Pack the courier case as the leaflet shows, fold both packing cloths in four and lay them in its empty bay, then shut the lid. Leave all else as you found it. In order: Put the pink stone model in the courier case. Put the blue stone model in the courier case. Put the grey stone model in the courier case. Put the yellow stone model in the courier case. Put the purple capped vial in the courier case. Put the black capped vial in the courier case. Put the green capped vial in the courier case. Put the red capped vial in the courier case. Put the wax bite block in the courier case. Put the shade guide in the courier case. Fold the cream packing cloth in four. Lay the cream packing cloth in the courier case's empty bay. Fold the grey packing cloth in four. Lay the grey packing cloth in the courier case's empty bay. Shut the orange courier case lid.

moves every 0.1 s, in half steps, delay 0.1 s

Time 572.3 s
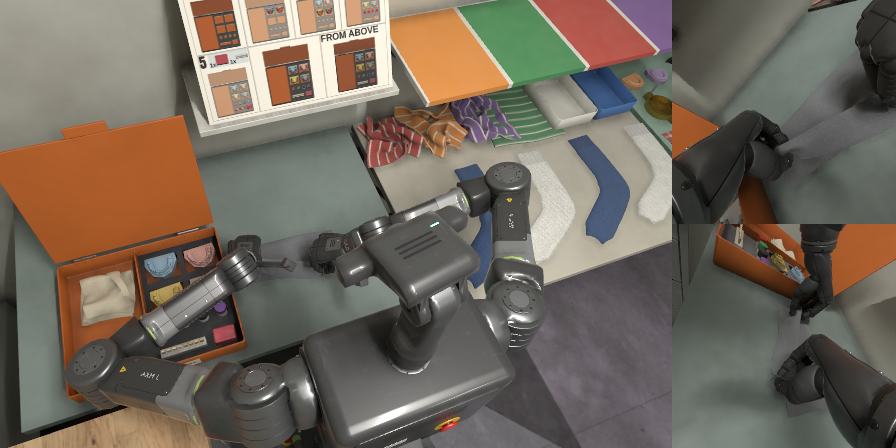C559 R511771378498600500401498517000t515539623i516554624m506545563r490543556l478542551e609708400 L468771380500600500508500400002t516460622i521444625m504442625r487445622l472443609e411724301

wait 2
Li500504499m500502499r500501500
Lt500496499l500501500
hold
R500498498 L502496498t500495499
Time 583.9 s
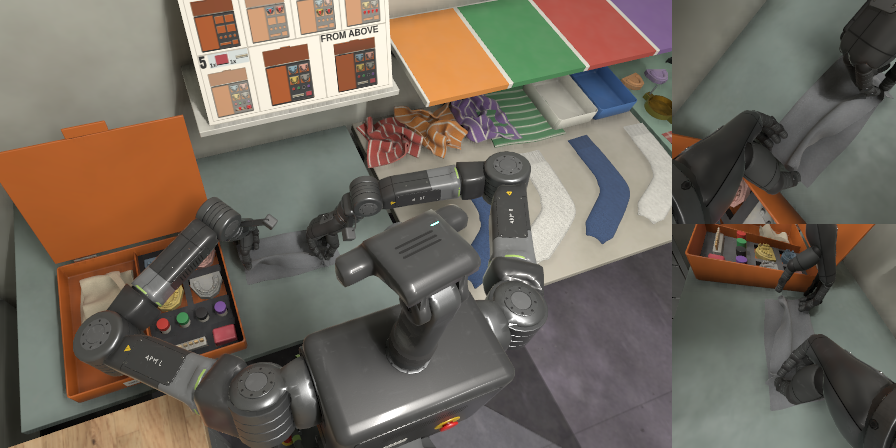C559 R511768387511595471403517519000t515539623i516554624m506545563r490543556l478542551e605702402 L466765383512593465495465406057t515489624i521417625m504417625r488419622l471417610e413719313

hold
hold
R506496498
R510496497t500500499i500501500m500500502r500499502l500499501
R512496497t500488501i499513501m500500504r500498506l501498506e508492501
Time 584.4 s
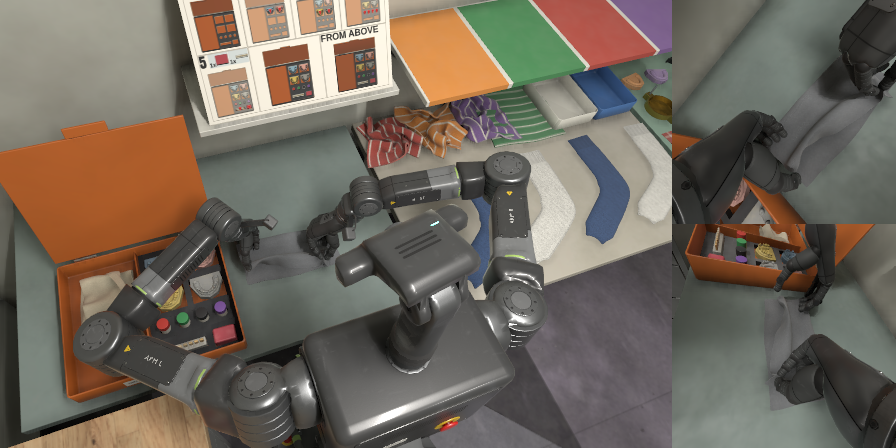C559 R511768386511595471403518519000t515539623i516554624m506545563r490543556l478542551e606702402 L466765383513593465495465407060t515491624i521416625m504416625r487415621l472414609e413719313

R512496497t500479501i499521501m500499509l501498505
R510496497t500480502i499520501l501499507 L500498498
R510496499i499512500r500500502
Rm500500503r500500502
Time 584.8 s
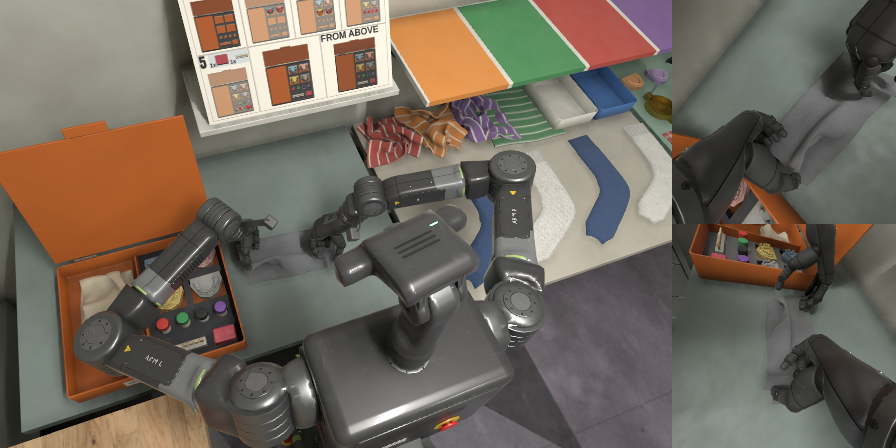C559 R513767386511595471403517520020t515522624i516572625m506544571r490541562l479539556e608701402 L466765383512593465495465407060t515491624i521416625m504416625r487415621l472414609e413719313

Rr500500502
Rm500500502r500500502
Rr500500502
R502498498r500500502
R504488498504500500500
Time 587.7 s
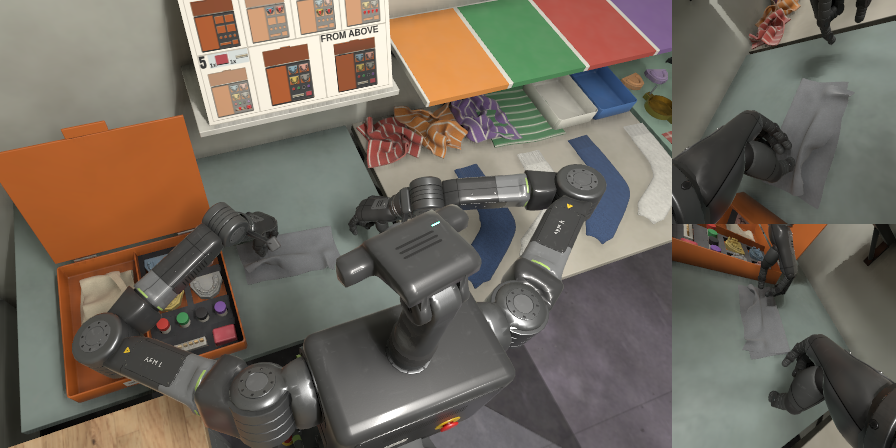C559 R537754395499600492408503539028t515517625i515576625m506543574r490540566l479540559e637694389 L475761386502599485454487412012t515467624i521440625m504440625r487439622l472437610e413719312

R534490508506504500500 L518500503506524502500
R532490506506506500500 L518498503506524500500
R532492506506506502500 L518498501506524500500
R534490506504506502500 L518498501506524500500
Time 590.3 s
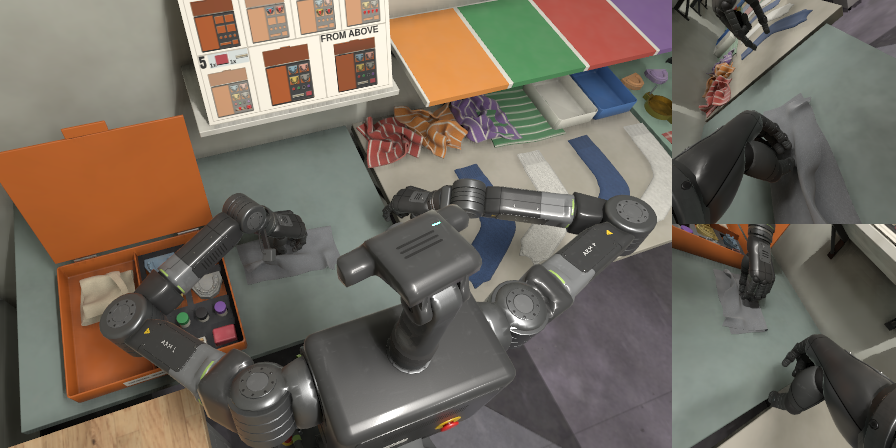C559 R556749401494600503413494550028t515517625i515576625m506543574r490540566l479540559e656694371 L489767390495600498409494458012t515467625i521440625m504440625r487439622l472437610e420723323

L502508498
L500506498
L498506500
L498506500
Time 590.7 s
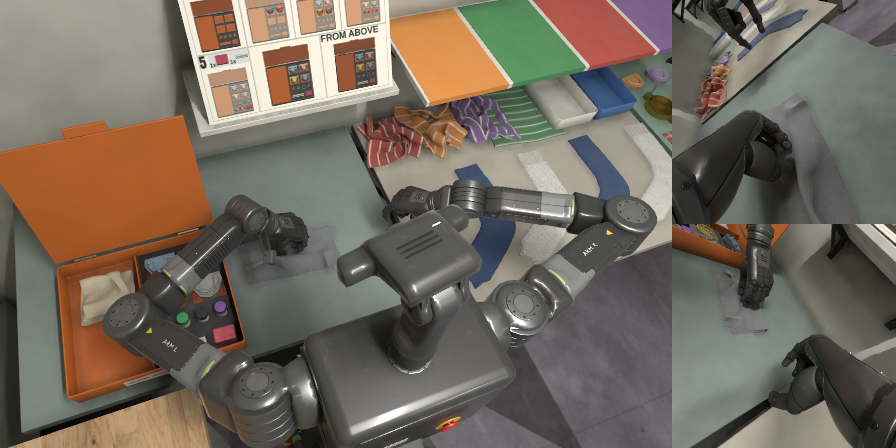C559 R556749401494600503413494550028t515517625i515576625m506543574r490540566l479540559e656694371 L489770390495600498409494460012t515467625i521440625m504440625r487439622l472437610e421724324

L500506498
L500504498
hold
hold
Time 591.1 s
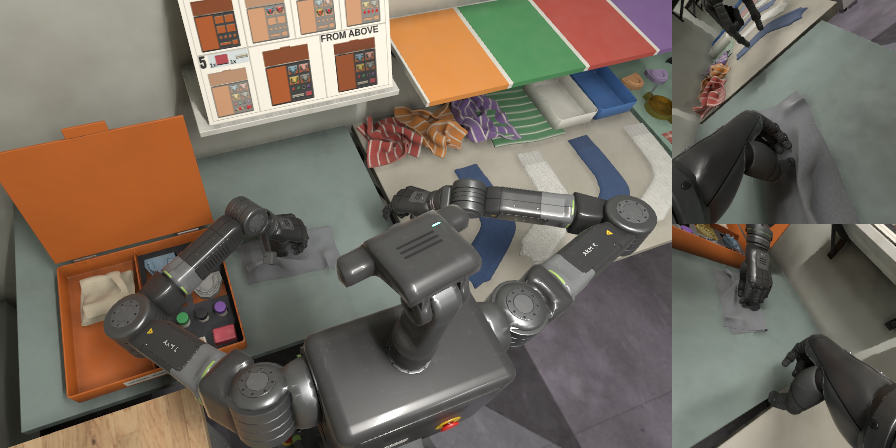C559 R556749401494600503413494550028t515517625i515576625m506543574r490540566l479540559e656694371 L489771390495600498409494460012t515467625i521440625m504440625r487439622l472437610e421725323

hold
L496498498502500498500t500502500i500497500m500497500r500497500l500498500
L496498496t500508500i500491500m500492500r500492500l500492500
L494498496500498498500t500513500i500486500m500487500r500489500l500490500
L494498496500498498500t500517500i500483500m500483500r500483500l500487500
L494498496502498496500t500515500i500485500m500485500r500485500l500486500
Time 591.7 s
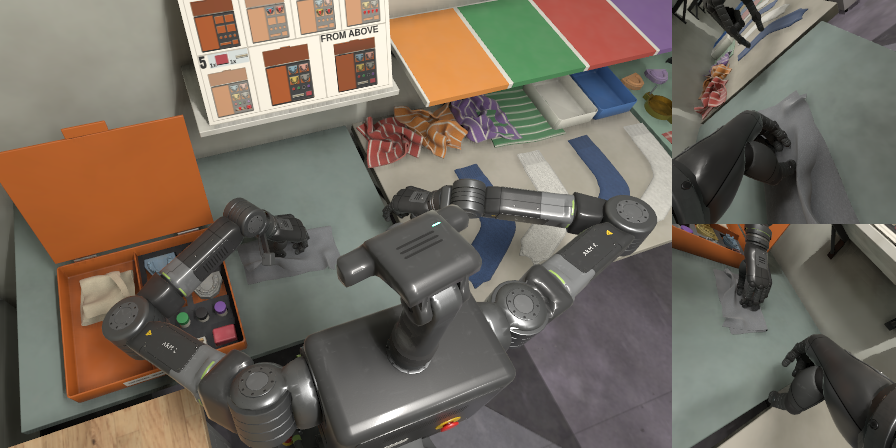C559 R556749401494600503413494550028t515517625i515576625m506543574r490540566l479540559e656694371 L489771390496600499409496459026t515474625i521433625m504432625r487432622l472430610e421725322

L494498496i500489500l500489499
Ll500493499
Li500499500
hold
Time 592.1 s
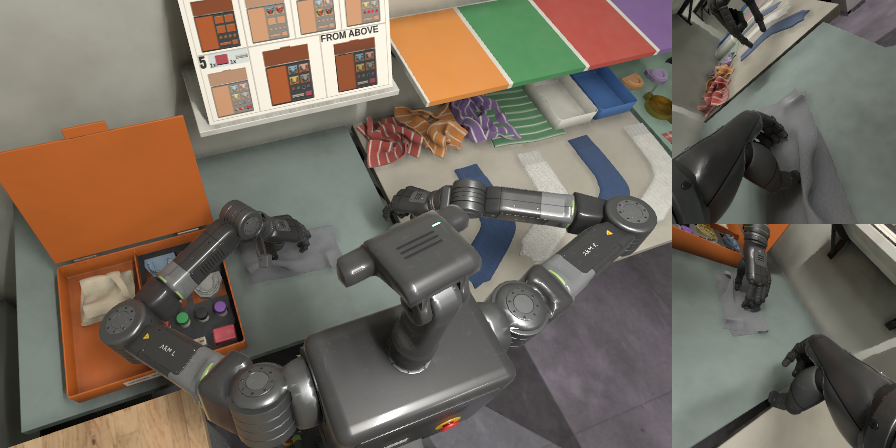C559 R556749401494600503413494550028t515517625i515576625m506543574r490540566l479540559e656694371 L488771389497600500409498458055t515488625i521417625m504418625r487418622l472416609e420725321

hold
L500492498500502498500
L500486498500504498500
L500484500502504498500
L500486500502504496500
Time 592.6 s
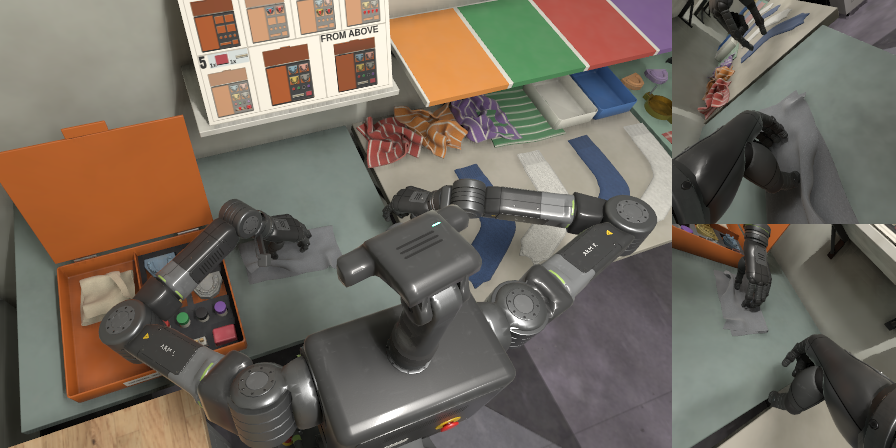C559 R556749401494600503413494550028t515517625i515576625m506543574r490540566l479540559e656694371 L488770389498600500409498460056t515489625i521418625m504418625r487418622l472415609e420725321

hold
hold
hold
L502498500500504500500t500498500r500502500l500503500
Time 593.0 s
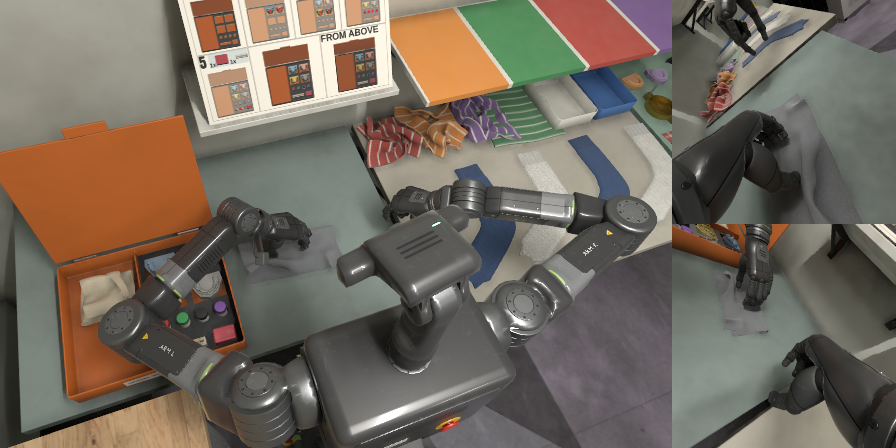C559 R556749401494600503413494550028t515517625i515576625m506543574r490540566l479540559e656694371 L488768389500600500408500461056t515489625i521418625m504418625r487418622l472415609e419725321

L506498500500506498500t501493500i500503500m500502500
L506498502502508498500t500498500i500502500r500502500
L506498502502508498500t500496500i500502500
L506496502500506496500t500501500i500501500m500502500
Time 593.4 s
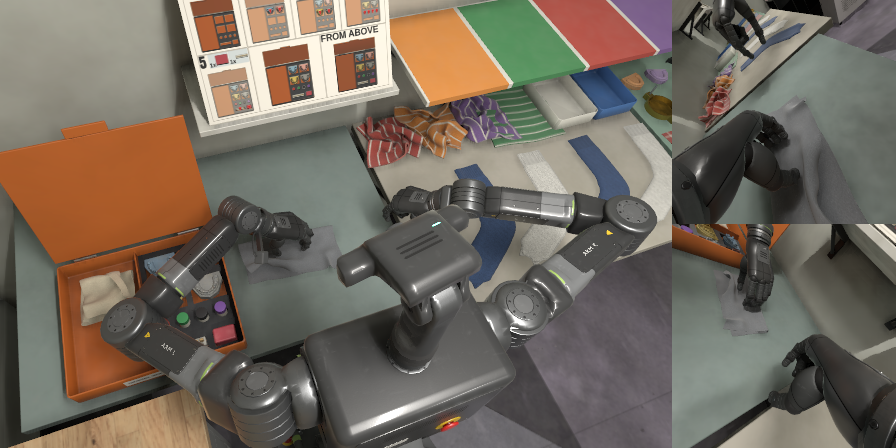C559 R556749401494600503413494550028t515517625i515576625m506543574r490540566l479540559e656694371 L489768390501600501406501466050t515485625i521420625m504419625r487419622l472418609e420725322

L506496500500506496500t500501500
L506498500500508498500
L504498500502508498500
L502498500
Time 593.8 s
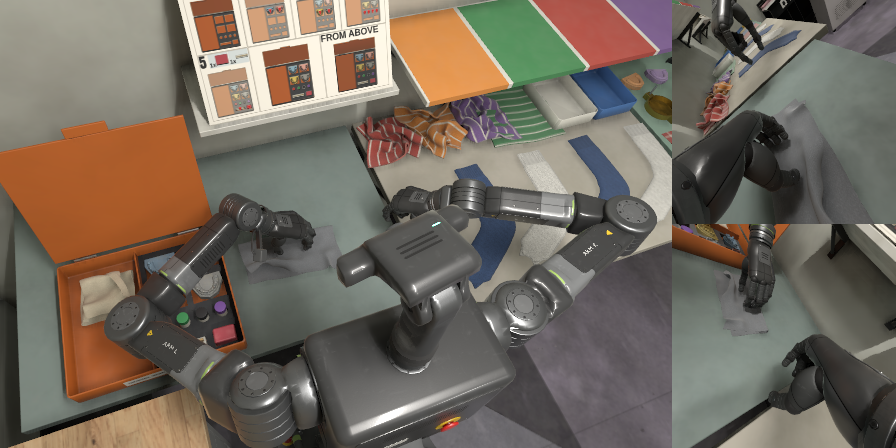C559 R556749401494600503413494550028t515517625i515576625m506543574r490540566l479540559e656694371 L491768391503600501404503471050t515485625i521420625m504421625r487420622l472418609e421726323

hold
hold
L500502498
L498506498
L498508498
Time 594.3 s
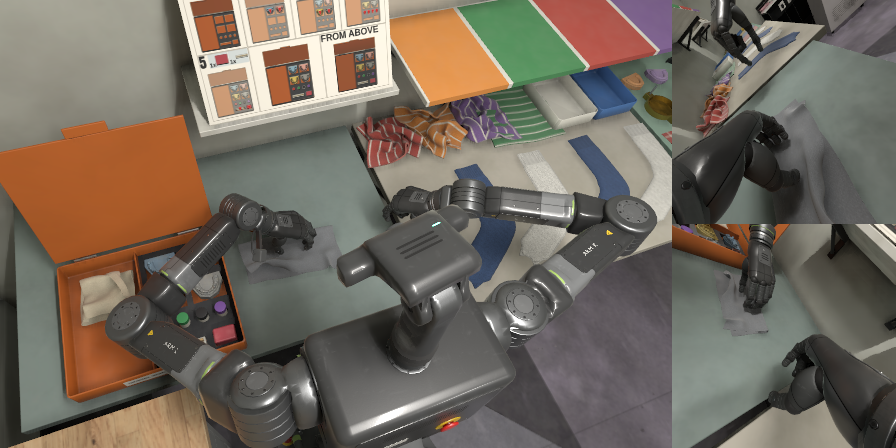C559 R556749401494600503413494550028t515517625i515576625m506543574r490540566l479540559e656694371 L491768391504600502404504471050t515485625i521420625m504421625r487420622l472418609e422726323

L498508498
L498508496
L498510496
L498508496
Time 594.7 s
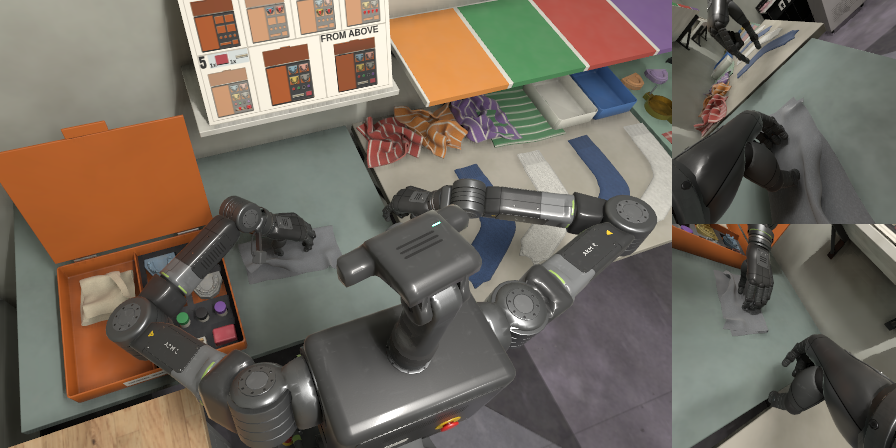C559 R556749401494600503413494550028t515517625i515576625m506543574r490540566l479540559e656694371 L491770390504600502404504471050t515485625i521420625m504421625r487420622l472418609e422727323

L498506498
L498506498
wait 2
Lt500495500i500505500m500505500r500505500l500506500
R498498498
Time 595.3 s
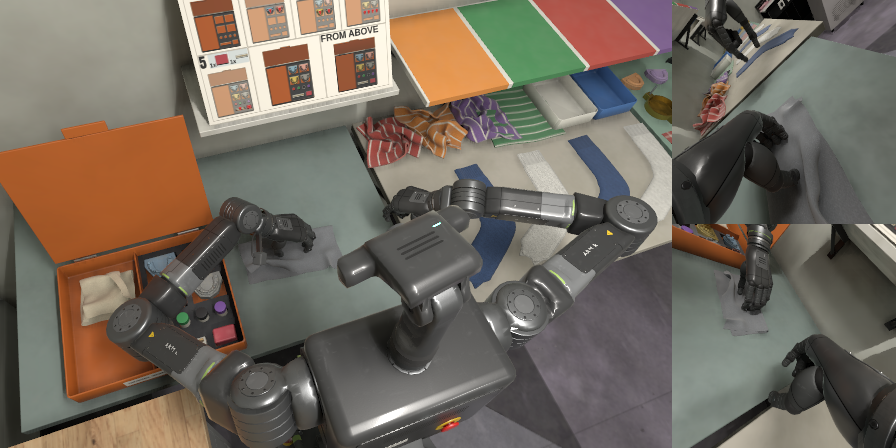C559 R556749401494600503413494550028t515517625i515576625m506543574r490540566l479540559e656694371 L491771390503600502404504471050t515485624i521420625m504421625r487420622l472418609e422727323

Li500505500m500505500r500505500l500506500
Lt500495500i500505500m500504500r500505500l500504500
hold
Lt500495500
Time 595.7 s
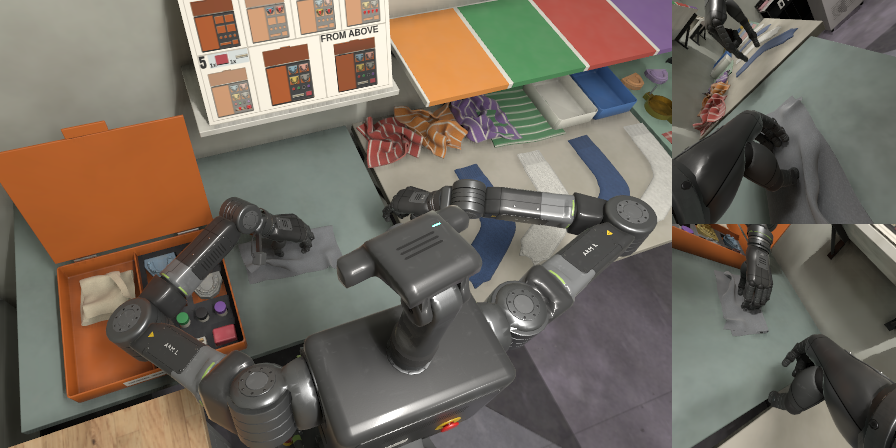C559 R556749400494600503413494550028t515517625i515576625m506543574r490540566l479540559e656694371 L490771390503600502404503471041t515483624i521426626m504426625r487425622l472425609e422727323

Lt500498500r500503500l500502500
Lt501491499i500505499m500502500r500506500l500506500
Lt501484497i500509498m500505499r500506500
Lt502480496i500510498m500506499r500505500
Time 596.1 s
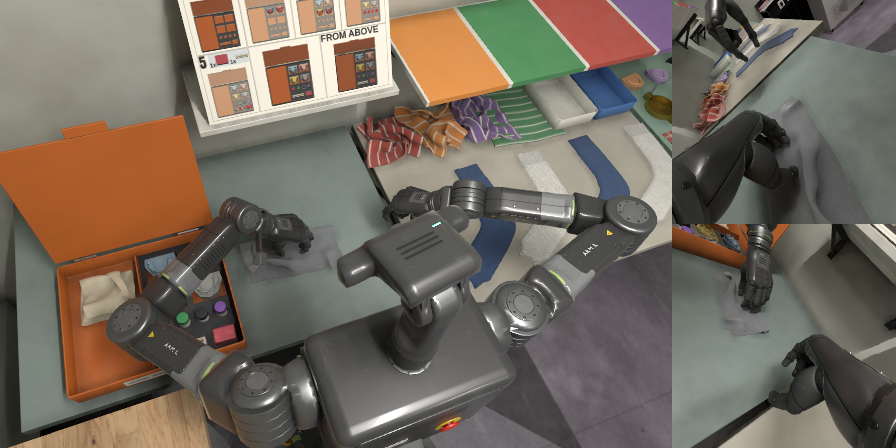C559 R556749400494600503413494550028t515517625i515576625m506543574r490540566l479540559e656694371 L490771390503600502404503471033t515479624i521431625m504429625r487432622l472430609e422727323

Lt501487497r500504500l501504500
Lt500511503i500492502m500496501r500494500l501494500
L498500498t499517504
Lt499516503i500488502m500494501
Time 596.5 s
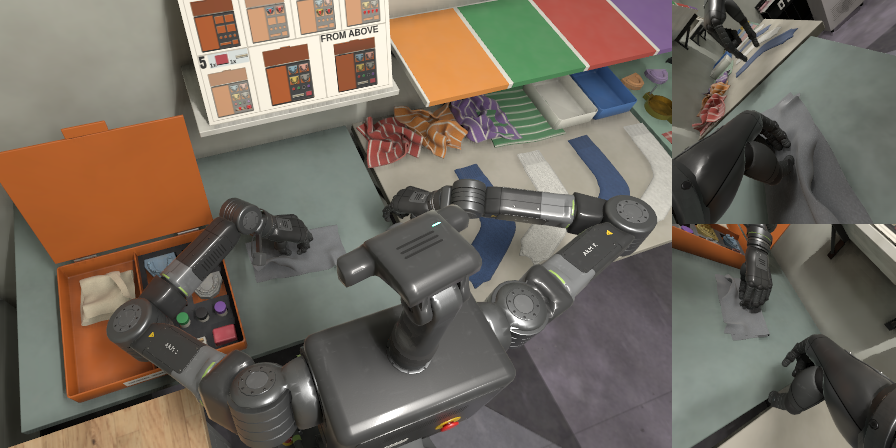C559 R556749401494600503413494550028t515517625i515576625m506543574r490540566l479540559e656694371 L491772390504600502404504471019t516467623i521435625m504432625r487432622l473430609e422728322

Lt499513501i500495500m500498500l500498500
Lt499510501i500499500
Lt500498501i500506500m500504500r500504500l500504500
Lm500505500r500505500l500505500
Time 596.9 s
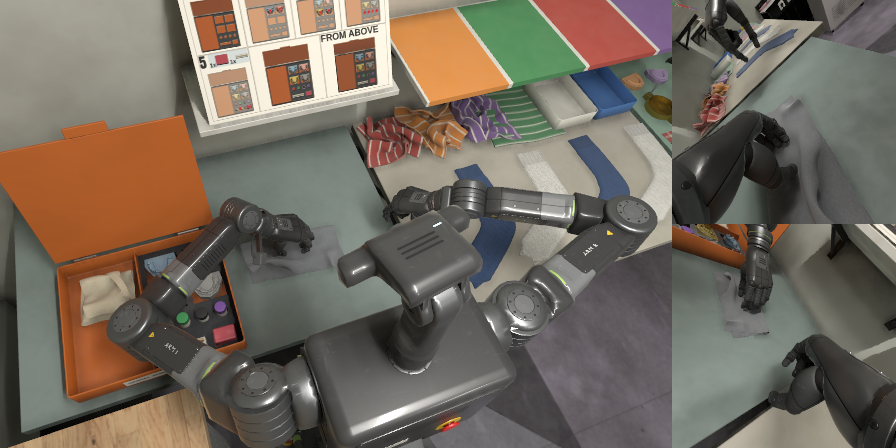C559 R556749400494600503413493550028t515517625i515576625m506543574r490540566l479540559e656694371 L491771390504600502404504471035t515478624i521427626m504428625r487428622l473426609e422727322

Lt500495500i500506500m500505500r500505500l500505500
Lt500494500i500506500m500505500r500505500l500505500
Lt500493499m500505500r500505500l500504500
Lt501494499i500504499m500501500r500506500l500506500
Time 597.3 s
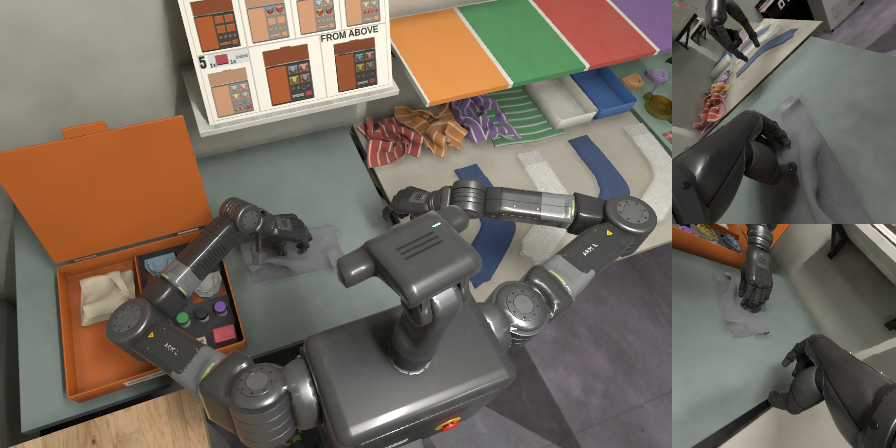C559 R556749400494600503413494550028t515517625i515576625m506543574r490540566l479540559e656694371 L490771390503600502404504471023t515473625i521435626m504434625r487435622l473433609e422727322

Lt501487497i500507498m500503499r500506500l500506500
Lt502482494i500510496m501504498r500505500l500505500
hold
Li500505498m500504499r500502500l500502500
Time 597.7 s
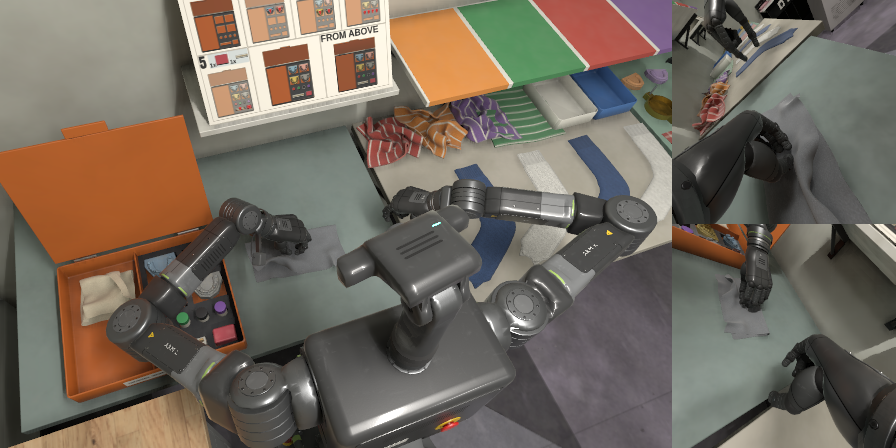C559 R556749401494600503413494550028t515517625i515576625m506543574r490540566l479540559e656694371 L490772390503600502404504471002t516459621i521444623m504438624r487441622l473439609e422728322

Lt500496499i500502500m500502500
Lt500498500
Lt500500501i500501500r500501500l500501500
Lt500503502i500500501r500502500l500502500
Lt500501501
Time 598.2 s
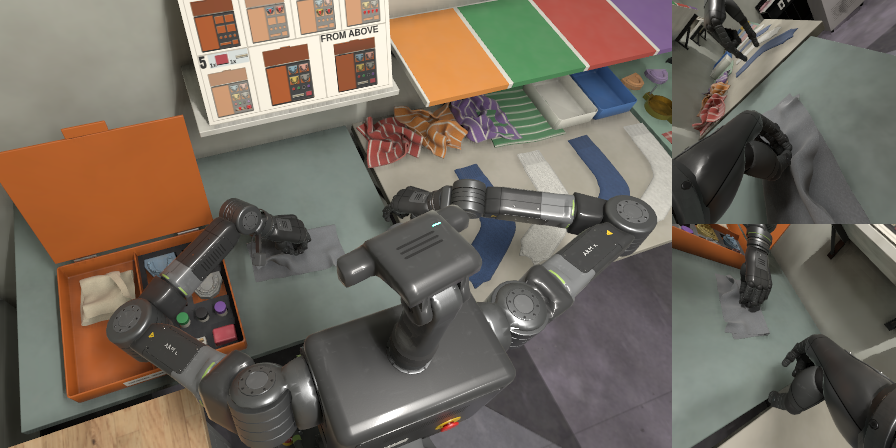C559 R556749401494600503413494550028t515517625i515576625m506543574r490540566l479540559e656694371 L491772390504600502404504471000t516456620i521445623m504440624r487443622l472441609e422728322

Lt501495498i500504499m500503500
Lt501491496i500505498r500502500l500501500
Lm500503499l500501500
Lt501493498i499505499
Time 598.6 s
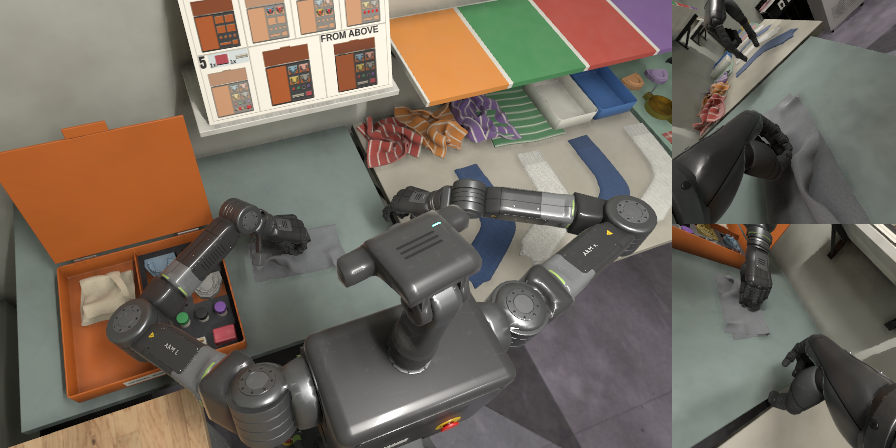C559 R556749401494600503413494550028t515517625i515576625m506543574r490540566l479540559e656694371 L491772390504600502404504471000t516456621i521446623m504442624r487445622l472443609e422728322

Ll500501500
Lm500502500
Lt501492497i500506498m500502500r500501500l500502500
Li500507498m500502500
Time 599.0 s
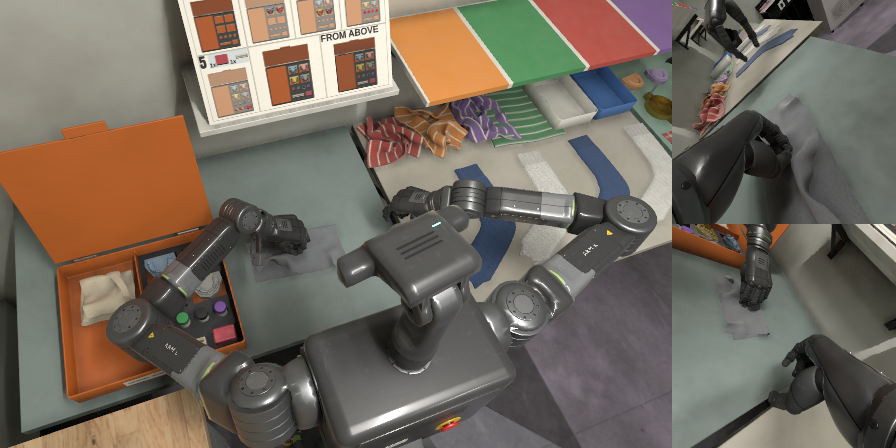C559 R556749400494600503413494550028t515517625i515576625m506543574r490540566l479540559e656694371 L491772390504600502404504471000t515455621i520446624m504444623r487446622l472444609e422728322

Lm500502500r500502500l500502500
Lt502492497
Lt502491497i499507497m500502500
Lr500501500l500501500
Li499508497m500502499r500501500
hold
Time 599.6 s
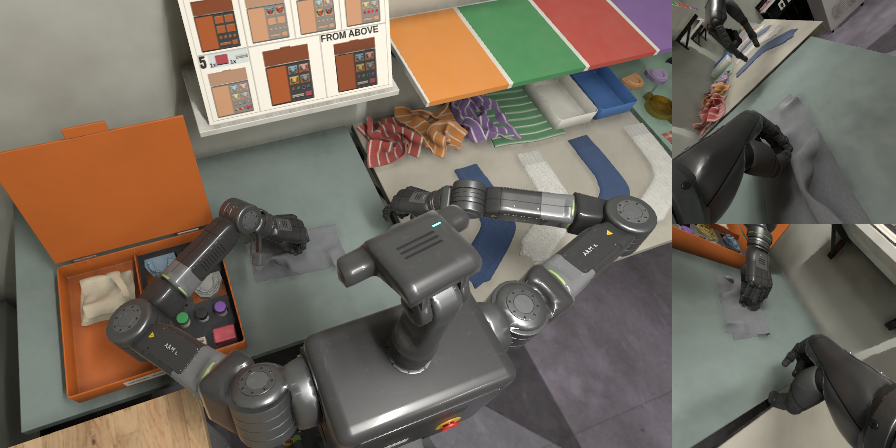C559 R556749400494600503413494550028t515517625i515576625m506543574r490540566l479540559e656694371 L491772390504600502404504471000t515455621i521447624m504446624r487448622l472447609e422728322

L498500498
L498490498t502495498i500505498m500501500r500499500l500499500
L498478498t501504501i500499500m500498501r500495500l500495500
L500470498t500510503i500496501m500495502r500493500l500494500
L500470498r500494500l500494500
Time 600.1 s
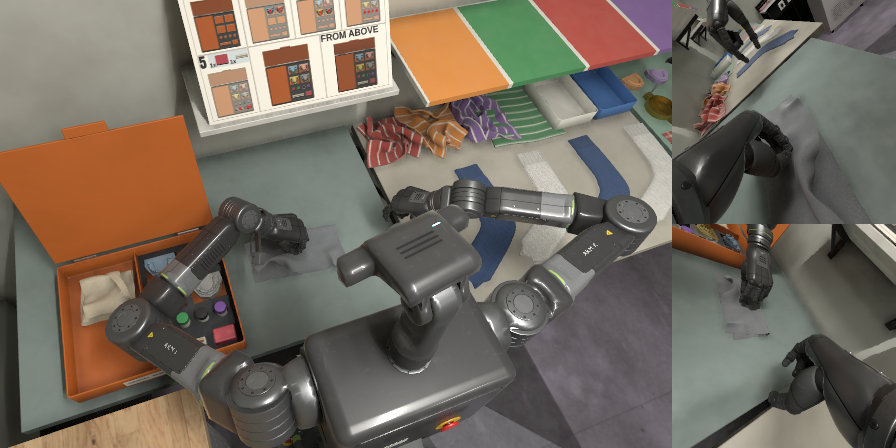C559 R556749401494600503413494550028t515517625i515576625m506543574r490540566l479540559e656694371 L490770390504600502404504471000t515455622i521446625m504446624r487448622l472446609e421727322

L500480498i500497500r500496500
hold
hold
hold
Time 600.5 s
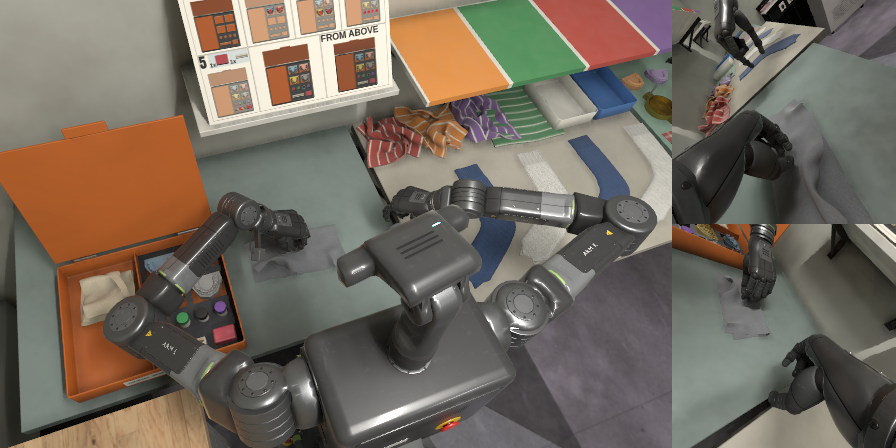C559 R556749401494600503413494550028t515517625i515576625m506543574r490540566l479540559e656694371 L490766390504600502404504471007t515464624i521442625m504442625r487441622l472440609e421725323

L500498500t500503500i500497500m500498500r500498500l500497500
L502498502t500509500i500492500m500492500r500492500l500491500
L502498504t500514500i500486500m500487500r500490500l499487500
L502500504500500502500t500517500i500483500m500484500r500485500l500487501
L502500502t500518500i500482500m500483500r500484500l500486500
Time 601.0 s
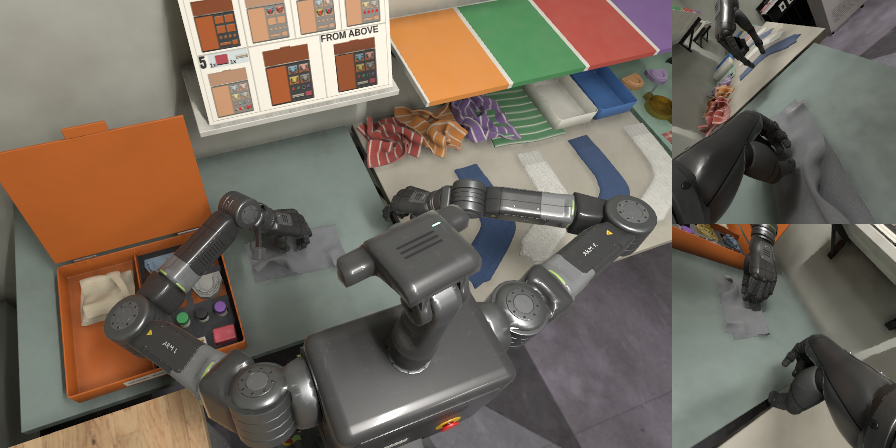C559 R556749401494600503413494550028t515517625i515576625m506543574r490540566l479540559e656694371 L491766391504600502404504472021t515472624i521435625m504435625r487435622l472432609e421725323

L502498502t500518500i500482500m500482500r500480500l501484500
Lt500519500i500482500m500481500r500480500l501484498
L500498502500500502500t500519500i500482500m500481500r500480500l501485496
L502498502t501517499i500487501m500483500r500486499l500485493
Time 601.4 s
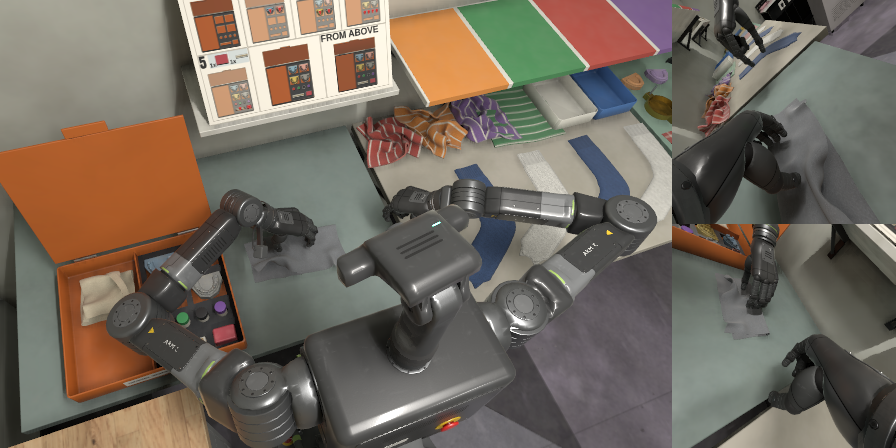C559 R556749401494600503413494550028t515517625i515576625m506543574r490540566l479540559e656694371 L491766392503600502404503471066t514493625i521412625m504413626r487412622l472411609e422725324

L502498502r500490499
L502498502i500495500r500494500l499491496
L502498500500500502500
L500498500
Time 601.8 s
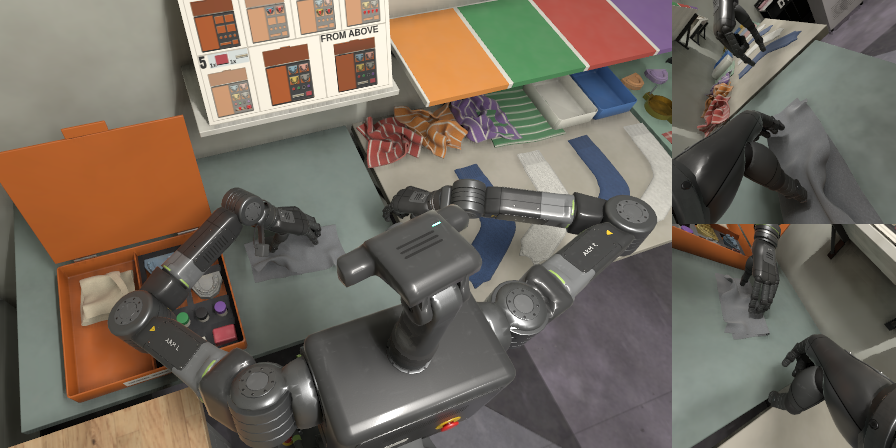C559 R556749401494600503413494550028t515517625i515576625m506543574r490540566l479540559e656694371 L492766392502600501404502471096t515510624i521398626m504396626r487397621l472400604e423725326

hold
L498498498
hold
hold
L498506498e498496500
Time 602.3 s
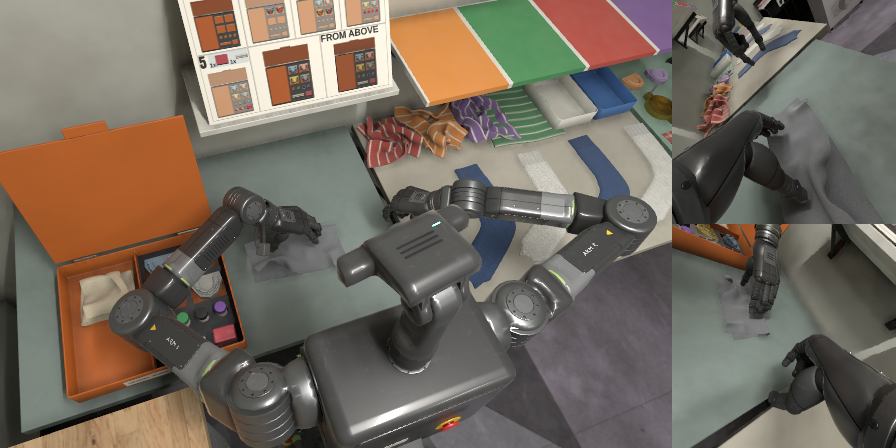C559 R556749401494600503413494550028t515517625i515576625m506543574r490540566l479540559e656694371 L492766393501600501404501471096t515510624i521398625m504396626r487395622l472397603e423725326

L500514498
L500518500
L498518500
L498514498
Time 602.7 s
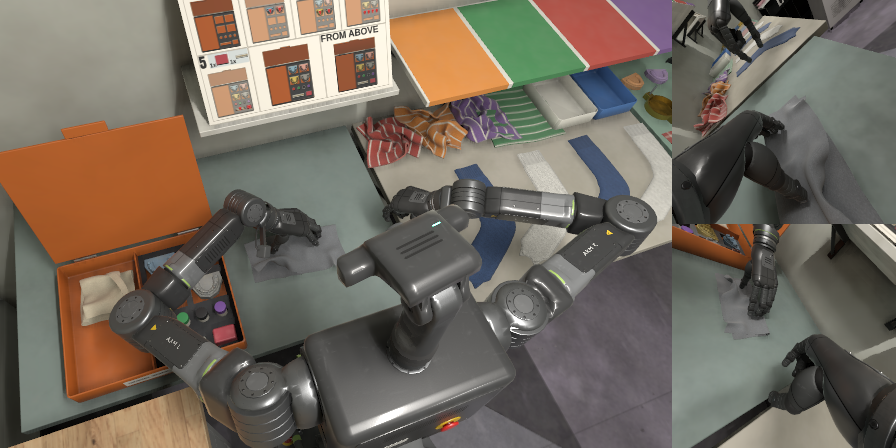C559 R556749401494600503413494550028t515517625i515576625m506543574r490540566l479540559e656694371 L492769393501600501404501471096t515510624i521398625m504396626r487395622l472397603e423725326

L498510498
L500506498
L500504498
L500504498
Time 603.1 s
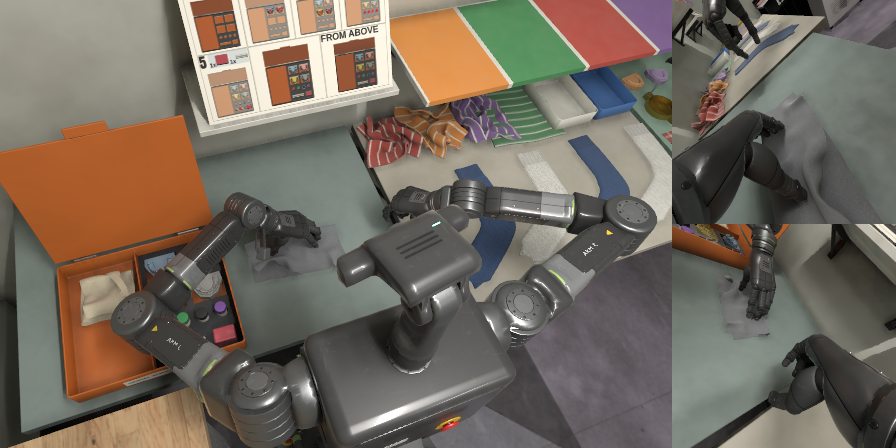C559 R556749401494600503413494550028t515517625i515576625m506543574r490540566l479540559e656694371 L492771393501600501404501471096t515510624i521398625m504396626r487395622l472397603e423726326

L500506498
hold
hold
Lt500494501i500501500m500503500r500502500
Lt500492501i500503500m500505500r500504500l500502501
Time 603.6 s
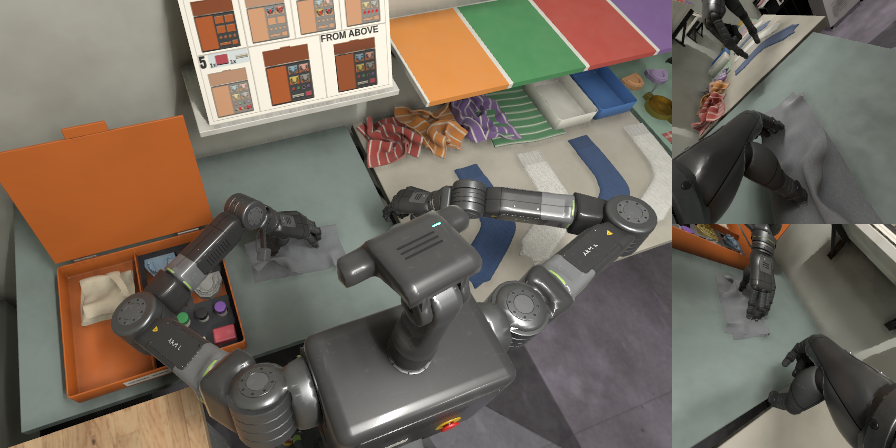C559 R556749400494600503413494550028t515517625i515576625m506543574r490540566l479540559e656694371 L492772393501600502404502471096t515511623i521398625m504396625r487395622l472397603e423727325

hold
Li500500499m500505500r500504500
Lm500504500r500504500
Lr500504500
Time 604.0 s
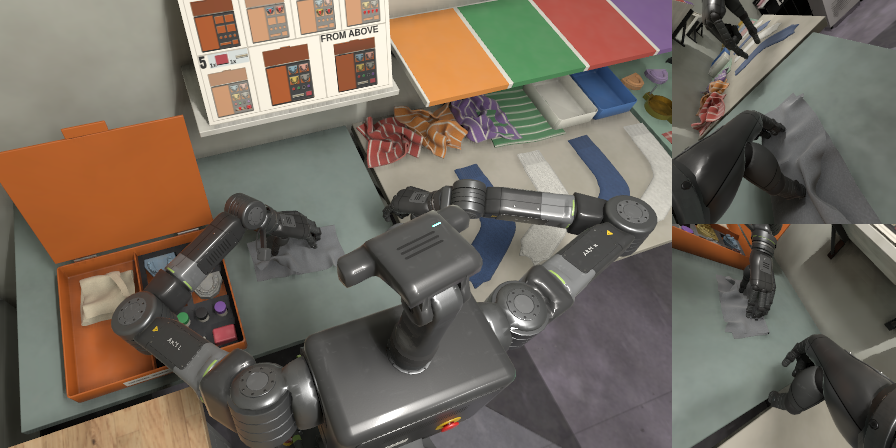C559 R556749400494600503413494550028t515517625i515576625m506543574r490540566l479540559e656694371 L492772393501600502404502471089t515506624i521403627m504401625r487400622l472399604e424727326

Lt500496501i500495499m500501501r500504500l500497498
Lt500491501i500497499m500502500
Lt500486502i500499500m500503500
Li500501500l500499500
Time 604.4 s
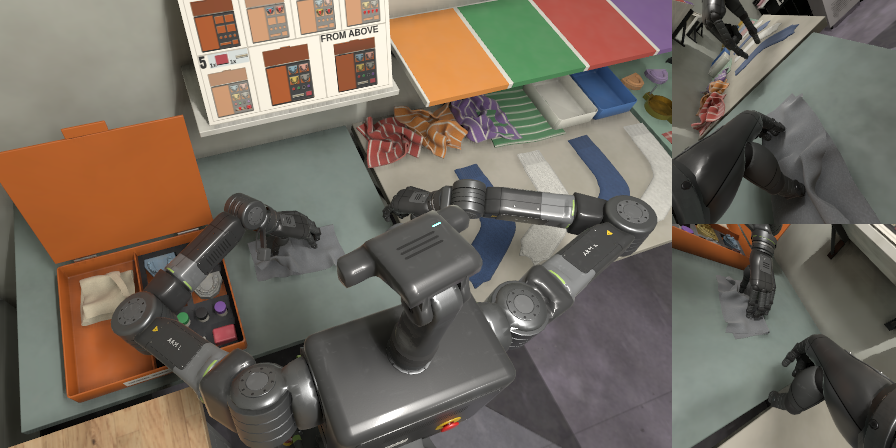C559 R556749400494600503413494550028t515517625i515576625m506543574r490540566l479540559e656694371 L492772393501600502404502471086t515503624i521402627m504402625r487404622l472396602e423727326

Lm500503500r500501500
hold
Lt501492500i500502500m500502500
Lr500501500
hold
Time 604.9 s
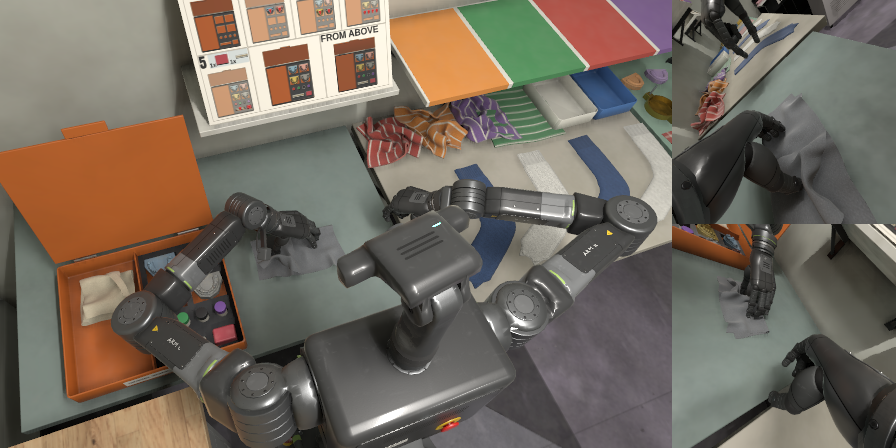C559 R556749400494600503413494550028t515517625i515576625m506543574r490540566l479540559e656694371 L492771393500600501404501471078t514497625i521402626m504405625r487405622l472396602e424726326

Lt501492500i500503500m500502500r500503500
Lt501491500i500504500m500503500
Lt501484499i500508501m500505500r500503500l500501500
L500506496t501482499i500509501m500506500r500503500
L500504496t501482498i500509500m500507500r500504500
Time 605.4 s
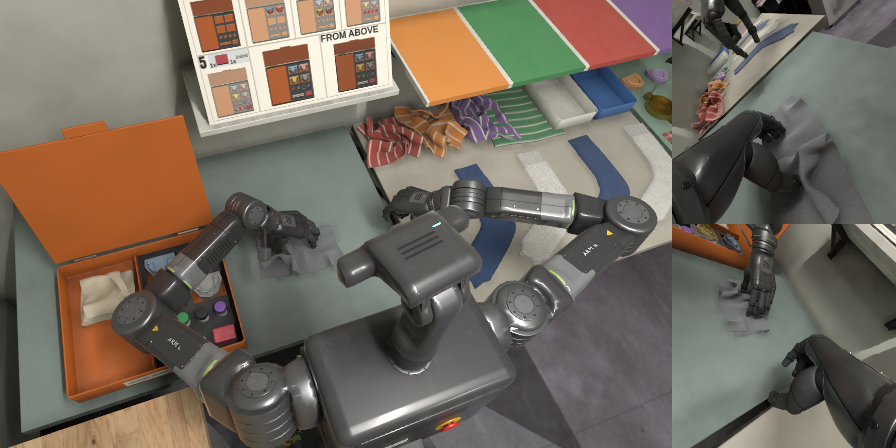C559 R556749400494600503413494550028t515517625i515576625m506543574r490540566l479540559e656694371 L492771393500600501404500471068t515491625i521407626m504409625r487408622l472396603e424726326

Lt501485498i500510499m500508500r500507500l500499500
L498504498500500498500t501493499m500507500r500509500l501517507
Lt500499500m500507500r500509500l500500501
Lt500503501i500505500m500506500r500509500
